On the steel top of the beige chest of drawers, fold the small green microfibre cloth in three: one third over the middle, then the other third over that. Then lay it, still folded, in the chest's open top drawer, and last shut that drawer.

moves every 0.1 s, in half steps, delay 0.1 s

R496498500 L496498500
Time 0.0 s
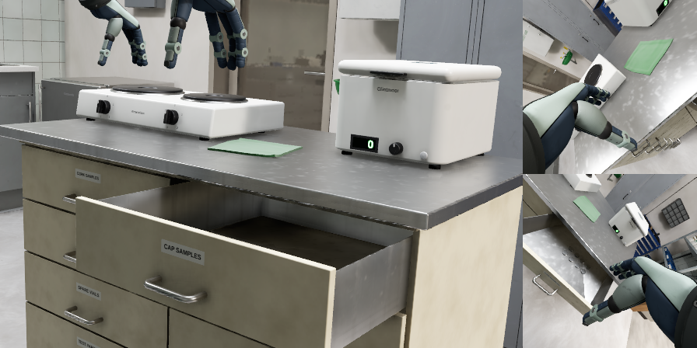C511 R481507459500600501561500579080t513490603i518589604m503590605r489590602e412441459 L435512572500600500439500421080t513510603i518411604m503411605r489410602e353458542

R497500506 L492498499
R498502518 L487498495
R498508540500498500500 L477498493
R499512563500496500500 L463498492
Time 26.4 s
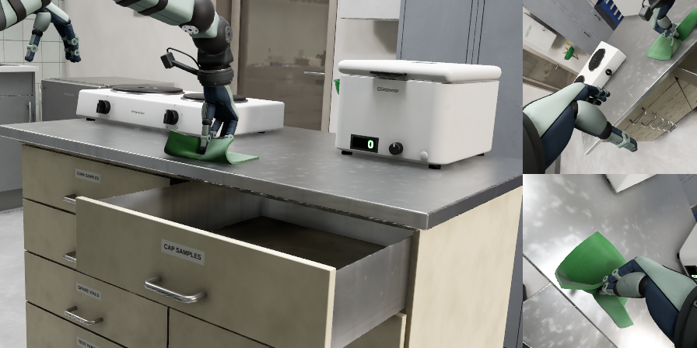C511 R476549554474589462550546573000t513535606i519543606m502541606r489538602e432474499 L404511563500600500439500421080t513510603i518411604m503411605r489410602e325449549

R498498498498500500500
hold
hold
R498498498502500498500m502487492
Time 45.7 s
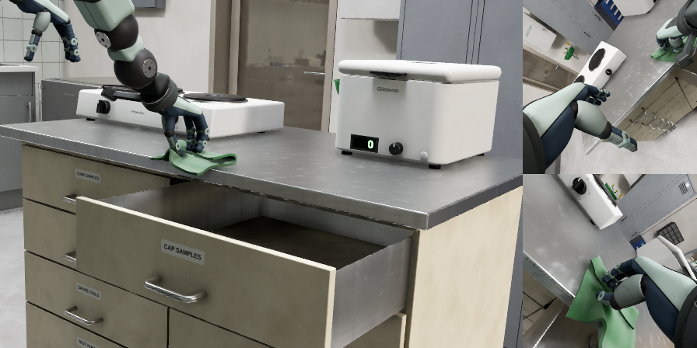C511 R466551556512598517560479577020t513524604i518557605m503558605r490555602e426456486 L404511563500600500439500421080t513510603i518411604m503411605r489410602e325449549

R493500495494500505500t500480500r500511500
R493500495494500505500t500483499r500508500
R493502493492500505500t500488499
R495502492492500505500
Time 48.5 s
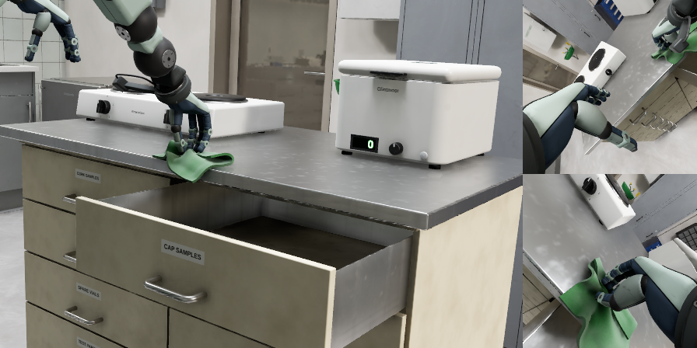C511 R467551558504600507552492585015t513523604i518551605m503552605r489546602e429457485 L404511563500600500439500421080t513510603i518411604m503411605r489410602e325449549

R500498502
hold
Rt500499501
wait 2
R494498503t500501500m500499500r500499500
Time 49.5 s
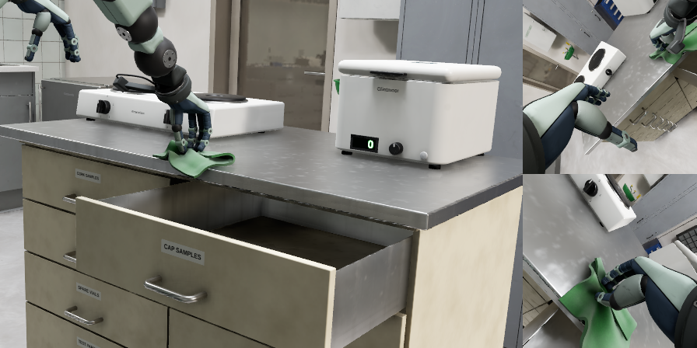C511 R467551560505600508551491585015t513523605i518550605m503551605r489546602e429458486 L404511563500600500439500421080t513510603i518411604m503411605r489410602e325449549

R486498518502504498500t500501500i500503500m500502500r500506500
R487500513504502498500t500499500i500506500m500506500r500510499
R492500505t500496500i500508500m500507500r500510499
R496500498504500498500t500492500i500511500m500510500r500513500
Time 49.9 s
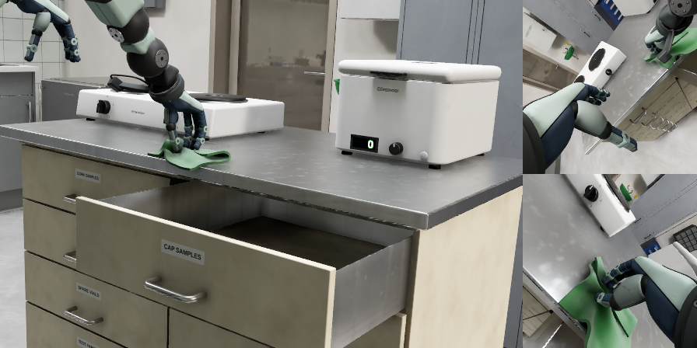C511 R464551563506599509553489584019t513522605i518554606m503554605r489552602e426459489 L404511563500600500439500421080t513510603i518411604m503411605r489410602e325449549

R498500498506500497500t500489500i500512500m500511500r500513500
R498502496506500497500t500488500i500512500m500511500r500512500
R498502496504500498500t500487500i500511500m500512500r500512500
R498498496504500498500t500484500i500511500m500512500r500512500
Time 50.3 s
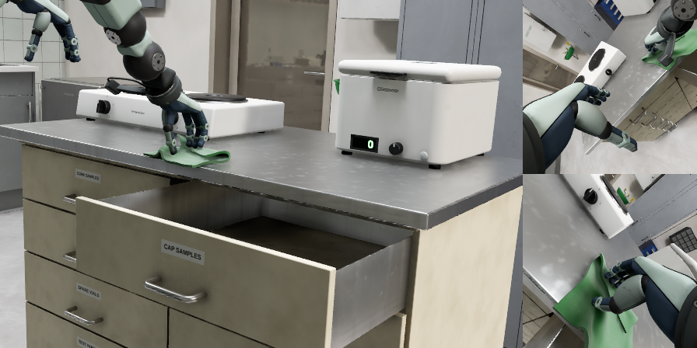C511 R464551564508599513553485583042t512513605i518567606m503567605r489567602e426459489 L404511563500600500439500421080t513510603i518411604m503411605r489410602e325449549

R498496496504500498500t500483499i500509500m500509500r500510500
R497488494t501486498
R499480492t501491498r500502500
R501472488498502500500t500498500m500499500r500499500
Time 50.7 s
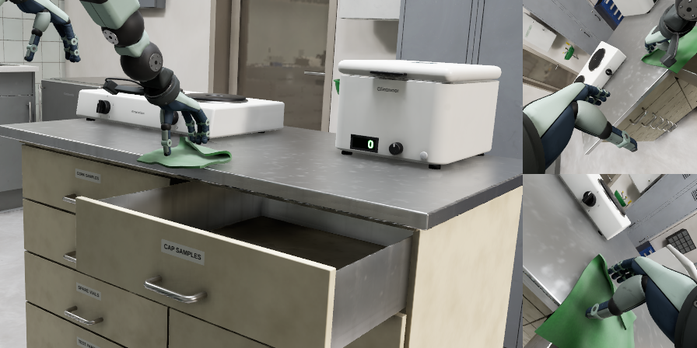C511 R463550563509599515553483583071t512496604i518579606m503579605r489580602e426458488 L404511563500600500439500421080t513510603i518411604m503411605r489410602e325449549

R500470482496502502500t500508502i500498500m500498500r500495500
R501472474494504503500t500506501i499500500m500501500r500501500
R502478468492504505500t500506501m500499500r500499500
R502480464492504505500t500508501i500497500m500498500r500497500
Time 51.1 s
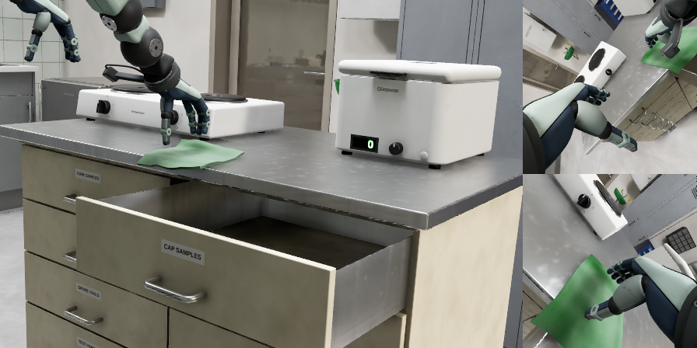C511 R464544559508599512555486583068t513498605i518579606m503578605r489577602e424454484 L404511563500600500439500421080t513510603i518411604m503411605r489410602e325449549

R502482466492504505500t499500500i500500499m500501500r500501500
R501486474494504505500i500501500
R500492484496504502500t500497499
R499494492i500501500
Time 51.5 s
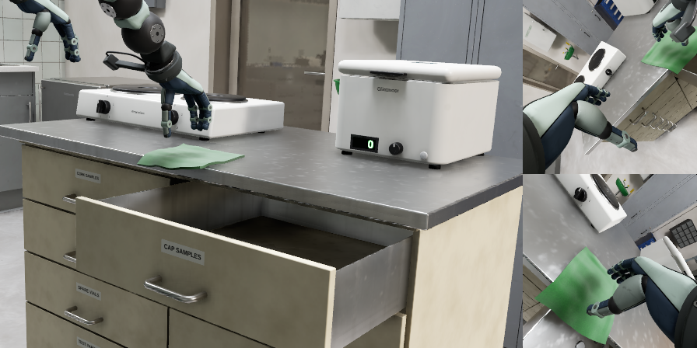C511 R465541553505600507557492581065t512501605i517579605m503579605r489579602e423451479 L404511563500600500439500421080t513510603i518411604m503411605r489410602e325449549

hold
hold
R498500498
hold
R495504492506498497500
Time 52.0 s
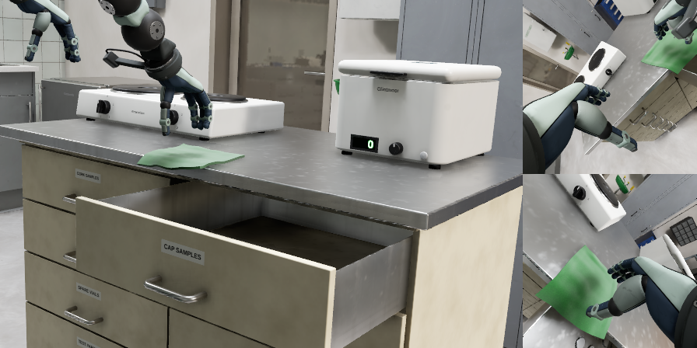C511 R465540552504600506558493581067t513499604i517580605m503579605r489580602e423450478 L404511563500600500439500421080t513510603i518411604m503411605r489410602e325449549

R492508485515496494500t500502500i500498500m500499500r500499500
R487516471527496489500t500504501
R482524462537494486500t500510501i500495501m500497500r500497500
R477532458544492483500t500502500i500497500r500498500
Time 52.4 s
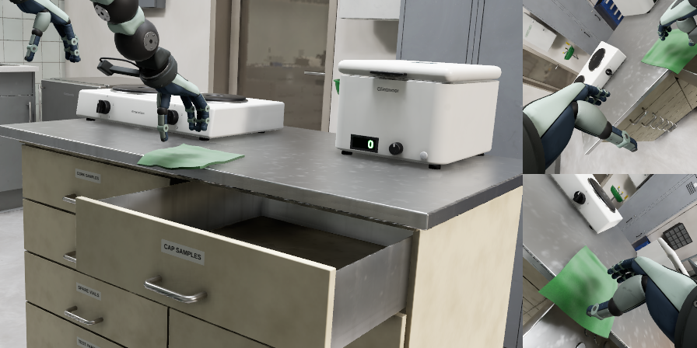C511 R464543549509598517556481581065t513501605i517578605m503579605r489579602e425450475 L404511563500600500439500421080t513510603i518411604m503411605r489410602e325449549

R477536460544492481500t500504500i500497500m500499500r500498500
R485534472538494484500t501513499i500492500m500496500
R492530485529496489500t500500499i500499500m500499500
R495528492525496489500t500495500i500502500
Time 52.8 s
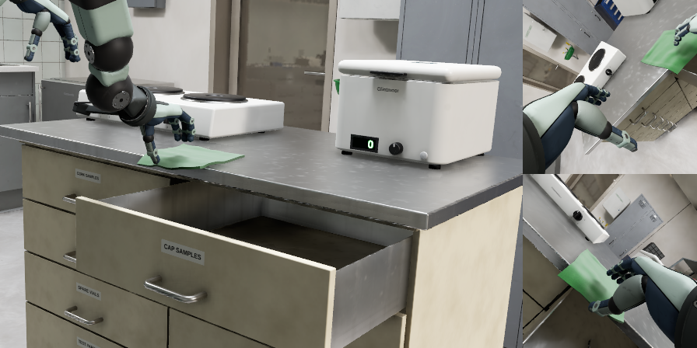C511 R460549542518587546548451573054t513508605i517573606m503576605r489577602e440458468 L404511563500600500439500421080t513510603i518411604m503411605r489410602e325449549

R502526502521498490500t499491500
R513522513517500490500
R517514524511498495500
R517506528506498497500
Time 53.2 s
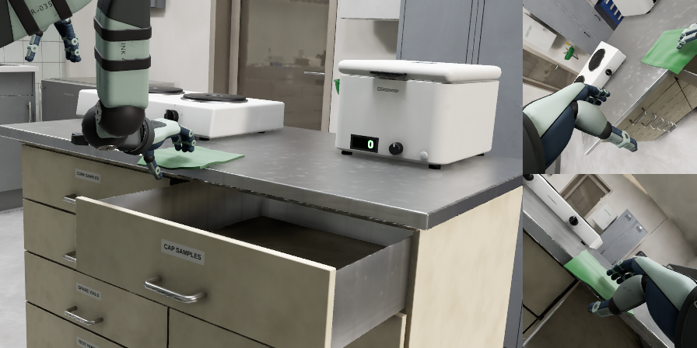C511 R461554543524578559544438565058t512504605i517575606m503576605r489577602e456476468 L405511563500600500439500421080t513510603i518411604m503411605r489410602e325449549

R513498525
R508496517
R503496508
hold
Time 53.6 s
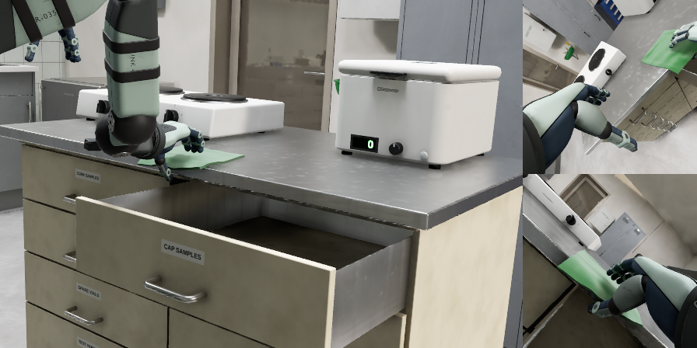C511 R465555548524576561543436563059t512504605i517575606m503576605r489577602e456478470 L404511563500600500439500421080t513510603i518411604m503411605r489410602e325449549

hold
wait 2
Ri500499500m500498500r500499500
R496498496i500501500m500500499r500495500
R495496494t500508500i500496500m500498500r500494500
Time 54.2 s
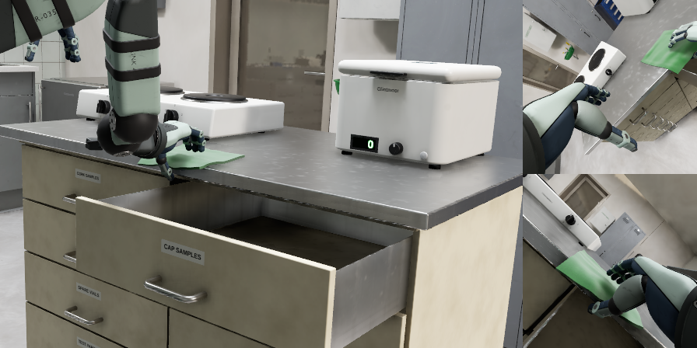C511 R465555549524576561543436564059t512503605i517575606m503575605r489576602e456478470 L404511563500600500439500421080t513510603i518411604m503411605r489410602e325449549

R495496494t500500499i500499500r500500499
R493496495t500502500i500496500m500495501r500499500
R493496495t500503500i500496500m500495500r500496500
R495496494t500505500i500495500m500495500
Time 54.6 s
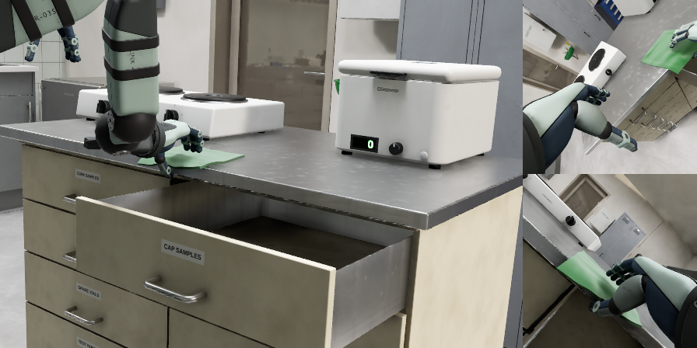C511 R464554548524576561543436564054t512506604i517573606m503573605r489573602e456477470 L404511563500600500439500421080t513510603i518411604m503411605r489410602e325449549

R495496494i500496500m500495500r500495500
R493496495t500504500i500496500m500495500r500495500
R493494495t500504500i500495500m500495500r500495500
R495494494t500506500i500495500m500495500r500495500
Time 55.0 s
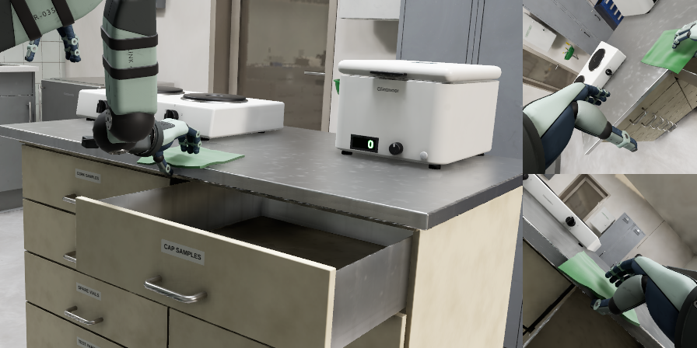C511 R464554547524576561543436564043t512511604i517567606m503566606r489567602e456477469 L404511563500600500439500421080t513510603i518411604m503411605r489410602e325449549

R495496494t500504500i500494500m500495500r500495500
R495496494t500505500i500494500m500495500r500495500
R493496495t500504500i500494500m500494500r500495500
R493496495t500505500i500494500m500495500r500495500
